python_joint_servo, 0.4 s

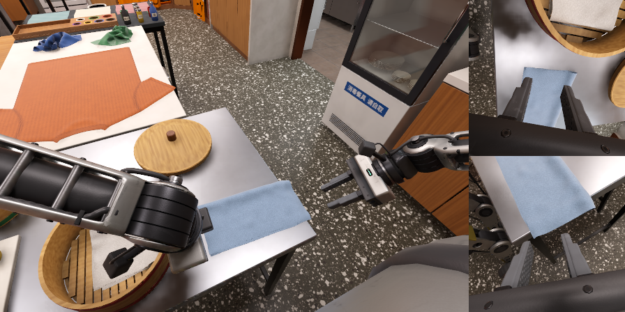R joints 66 95 -113 102 -31 39 -114, 289 -370 841, 25 64 -72, 94 -35 2, 39. L joints 97 4 -117 122 63 -69 32, 304 -27 908, 29 -8 -95, 95 -5 30, 40. Torso joints 452. Base. Head -24 48. Camera 112 -32 1323, 61 -27 -74, -41 -91 0
right.servo_j([1.146, 1.663, -1.967, 1.780, -0.547, 0.686, -1.984])
right.gripper.move(0.039)
left.servo_j([1.700, 0.078, -2.037, 2.137, 1.105, -1.202, 0.562])
left.gripper.move(0.040)
torso.move(0.452)
base.move(0.000, 0.000, 0.000)
head.move(-0.419, 0.839)

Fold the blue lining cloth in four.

right.servo_j([1.134, 1.634, -1.920, 1.694, -0.545, 0.808, -1.726])
right.gripper.move(0.043)
left.servo_j([1.785, 0.217, -1.971, 2.194, 1.284, -1.200, 0.433])
left.gripper.move(0.045)
